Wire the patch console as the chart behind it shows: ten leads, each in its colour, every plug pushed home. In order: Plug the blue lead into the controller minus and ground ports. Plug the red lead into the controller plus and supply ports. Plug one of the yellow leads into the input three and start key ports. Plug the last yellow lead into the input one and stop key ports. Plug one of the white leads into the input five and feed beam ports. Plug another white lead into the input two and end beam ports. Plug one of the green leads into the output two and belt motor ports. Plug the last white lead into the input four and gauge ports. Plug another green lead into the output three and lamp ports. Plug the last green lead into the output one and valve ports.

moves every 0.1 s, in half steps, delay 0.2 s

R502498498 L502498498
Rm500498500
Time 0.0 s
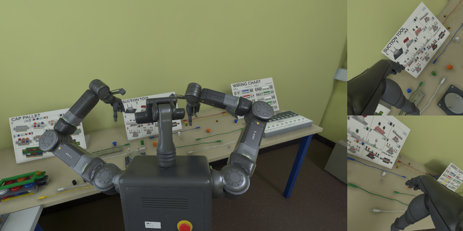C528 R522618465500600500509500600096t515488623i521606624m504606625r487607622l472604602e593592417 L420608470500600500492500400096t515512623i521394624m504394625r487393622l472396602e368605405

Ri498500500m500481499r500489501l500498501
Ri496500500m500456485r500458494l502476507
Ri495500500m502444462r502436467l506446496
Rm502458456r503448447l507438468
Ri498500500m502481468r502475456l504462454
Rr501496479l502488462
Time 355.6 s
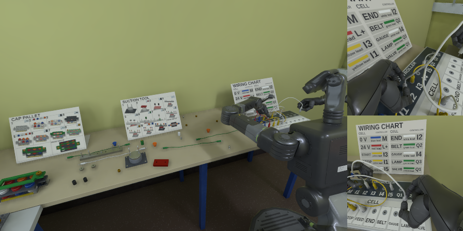C528 R727650530436577492489500599002t518534606i518556608m506545563r490543556l478542550e804623444 L676661538556581482468501405008t517469606i518437608m506457574r490459563l478461559e580621473

Lt500498500i500503500r500501502
Lt500495500i501505500r500501502
L500496498i501505500
Li501505500
L500498498i500505500
L498502498t500499500i500505500
L498506498t500498501i500505500
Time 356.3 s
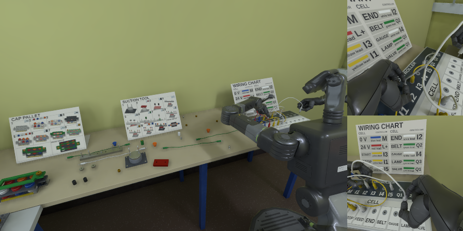C528 R727650530436577492489500599002t518534606i518556608m506545563r490543556l478542550e804623444 L676661538556581482468501405000t518465606i519442608m506457574r490460566l478461559e580621473

L498508498t500502500i500501499e504500502
L498514498t500498498i501504497m500500499r500500499
L498518498t500493496i501508495m500500497r500500497l501500497
L498520498t500490496i502510495
L498522496m500500497r500500497
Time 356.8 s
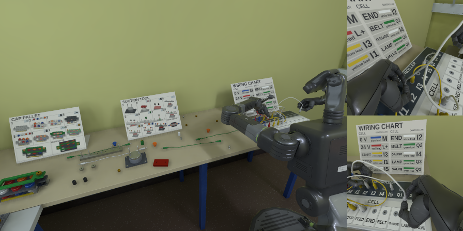C528 R727649530436577492489500599002t518534606i518556608m506545563r490543556l478542550e804623444 L676661538557580482468501405000t518465605i519446607m506457574r490460566l478461559e580621473

L498526496m500500497r500500497l501500498
L498528496m500500497l500500498
L498522496m500500497r500500497l500500498
Rt499503499i501494496 L498524496m500500497r500500497l500500498
hold
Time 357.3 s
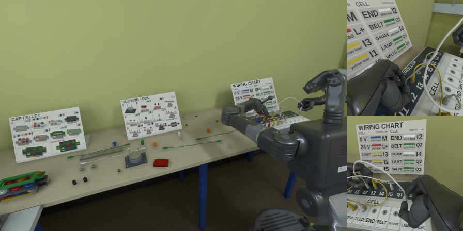C528 R727650530436577492489500599002t518534606i518556608m506545563r490543556l478542550e804623445 L676663538557580482468502405000t520465606i519446607m506456569r490460561l479461555e580622473

Lm500500497r500499497l500499498
hold
L498522496m500500498
R496496500 L498520496t499493497i501505497m500500501r499500502l500500501
L498516496t498501500i499495500m500500505r499501506l500501504
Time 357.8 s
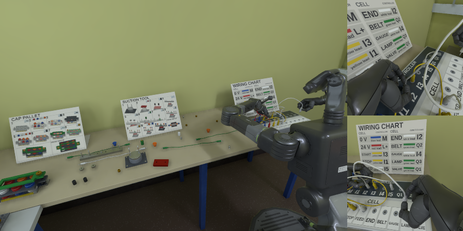C528 R727650530436577492489500599002t517534607i519556608m506545563r490543556l478542550e804623445 L676663538557580483468502405000t520465605i519446607m506456564r491459557l479460552e580622473

R494498498 L498510496t498506502i498489501m500502508r500501505l500501503
R492498496 L498504496t498508502i498488501m500501506l500501506
R490496494 L498496498t497509504i498489502m500500502r500500502
R490496494 L496490496t496508503i499497501m500498503r500500502
R492496494 L490480498t499502500m500499503r500500502
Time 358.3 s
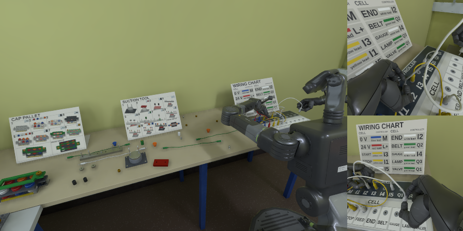C528 R726650530436577492489501599002t517534607i519556608m506545563r490543556l478542550e804623445 L676664538556581481468500405010t518471607i517434608m506458571r490460563l478461558e580622473

R488496492502500498500 L480474502t500499499i500501500r500500502
R468498486502500496500t501504498 L472464506t501498499
R446498478502500494500 L466450508e488480492
R434498472502500492500 L462434508e488472492
R432496470502500492500 L466416508e492466492
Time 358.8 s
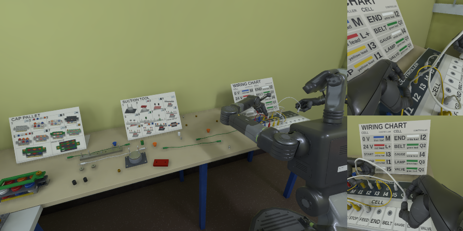C528 R719650528438578493489500599002t517534607i519556608m506545563r490543556l478542550e803622447 L671656539556581482468501405012t517472607i517434608m506457574r490460565l478461560e577619472

R430498472502500492500 L478402504e500458494
R434500474504500492500e482480544 L490394496500498500500
R448510478502500492500 L496398472500492498500
R466520484 L494410450500482496500
R482526490500500498500 L491438424500472496500
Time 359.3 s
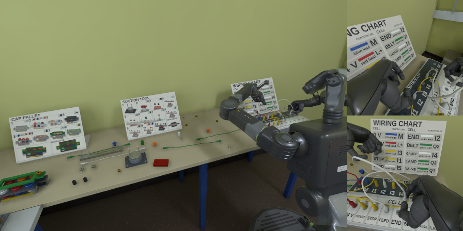C528 R704650522444582495489498599002t517534607i519556608m506545563r490543556l478542550e800620455 L667634540557580482469501405012t517472606i517434608m506457574r490460566l478461560e576610470

R492526494 L491468408498466496500
R496528496 L489484400498464494500e458440438
R498528498 L489490402498464492500e464444438
R500522498 L491492416498470494500
R500516498 L496496434498476496500
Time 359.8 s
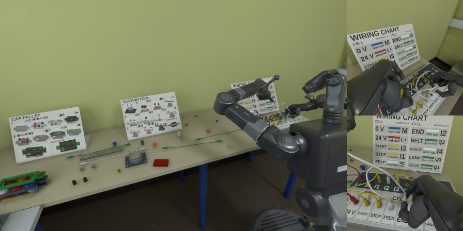C528 R700657521445583495489499599002t517534607i519556608m506545563r490543556l478542550e798620459 L664622520563578499497501400012t517472606i517434608m506457574r490460566l478461560e566594457

R500508500 L498496464498486498500
R498502500 L498498486
hold
hold
R500500494502500496500t500505498
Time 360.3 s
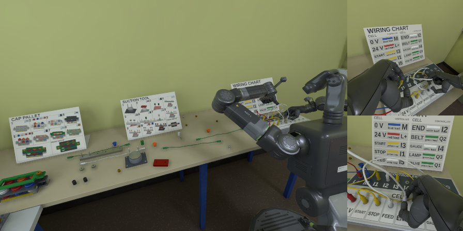C528 R700661521445583495489499599002t517534607i519556608m506545563r490543556l478542550e798621459 L663621509564576508511500401012t517472606i517434608m506457574r490460566l478461560e562588450

R500504492500500494500t500506497i501493496
R500504494500500496500
R498506498
R498504498
R498504498
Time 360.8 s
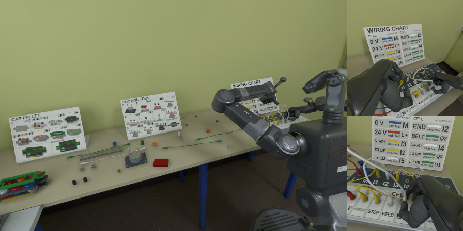C528 R701662520447585495489499599002t517534607i519556608m506545563r490543556l478542550e798620459 L663621509564576507511500401012t517472606i517434608m506457574r490460566l478461560e562588450

R500504498
R500504498
hold
hold
hold
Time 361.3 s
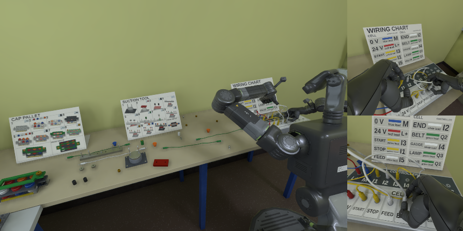C528 R701663520447585495489499599002t517534607i519556608m506545563r490543556l478542550e798621459 L663621509564576507511500401012t517472606i517434608m506457574r490460566l478461560e562588450

R498498498
hold
R498500498
hold
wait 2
R498500498t501509495i502491495
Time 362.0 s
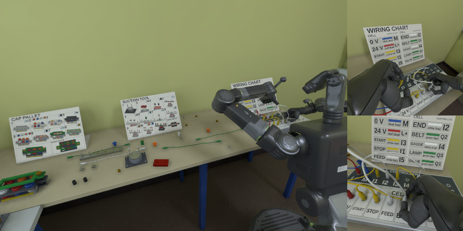C528 R701664520447585495489499599002t517534607i519556608m506545563r490543556l478542550e798621459 L663621509564576507511500401012t517472606i517434608m506457574r490460566l478461560e562588450

R498502498t501510495i502490495
hold
R498504496i502490494
R498506498
R500506498
R500506498
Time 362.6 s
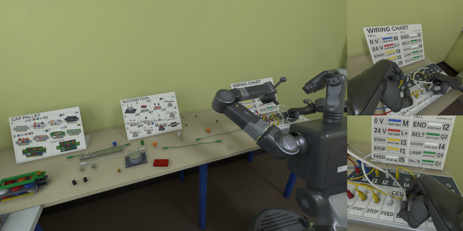C528 R701664520447585495489498599001t518534606i519556608m506545563r490543556l478542550e798621459 L663621509564576507511500401012t517472606i517434608m506457574r490460566l478461560e562588450

R498506498
R498506498
R498504498
hold
hold
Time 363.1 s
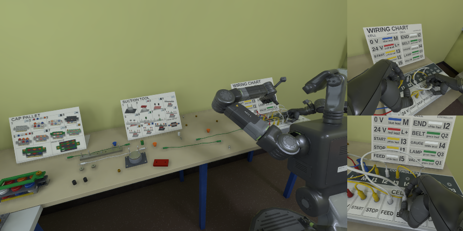C528 R701665520447585495489498599001t518534606i521556608m506545563r490543556l478542550e798621459 L663621509564576507511500401012t517472606i517434608m506457574r490460566l478461560e562588450

Rt501505498i500494497
R498498498t500500501i500499500
R500492498498500506500t500499500i500501500
R500484498496500512500t500498500i500502500
R500476496496500510500t500497500i500502499
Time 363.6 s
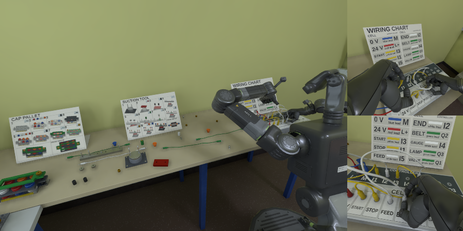C528 R701665520447585495489499599001t518534606i521556608m506545563r490543556l478542550e798621459 L663621509564576507511500401012t517472606i517434608m506457574r490460566l478461560e562588450

R498474494t500497501i500503500
R496484496t500498500i500504500m500499502r500499501l500499501
R496492498t500500499i498504500m500499506r500499502l501497503
Rt500501499m500498507r500500505l500499504
Rm500499507r500499504l501498504
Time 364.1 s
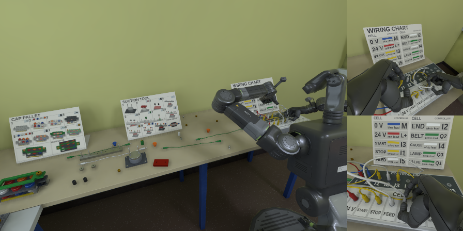C528 R700661520442581493489500599007t518530607i521560608m507545563r490543556l478542551e799621457 L663621509564576507511500401012t517472606i517434608m506457574r490460566l478461560e562588450

Rt500503500i499497500m500500507r500498508l500499507
R500496498t500505500i500495500
R500496498500502500500i500495500
Ri500495500
R500498498t500502500i500495500
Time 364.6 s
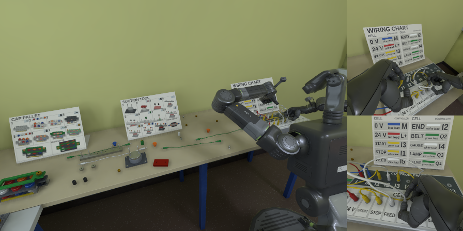C528 R700661520442581493489500599004t518533606i518560608m507543574r490540565l478539559e799621458 L663621509564576507511500401012t517472606i517434608m506457574r490460566l478461560e562588450

R500502498i501495500
R500506498t500502500i501495500
R498508498t500499499i500498499
R498512498500500500500t500505498i501494497m500500498r500501498l501501498
R498516498t501509495i502491494m500500497r500500497
